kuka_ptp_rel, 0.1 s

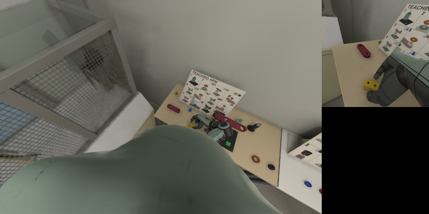R joints 43 9 89 44 -100 -51, 469 -151 38, -17 39 -91, 92 39 0, 23, tips 19 27 149, 20 85 150, 8 53 90, -13 48 80. Torso joints 769. Base. Head 16 60. Camera 94 18 873, 48 13 -87, 27 -96 0

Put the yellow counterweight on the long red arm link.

PTP_REL {A1 -0.04, A2 -0.14, A3 -0.07, A4 -0.02, A5 0.18, A6 -0.11}
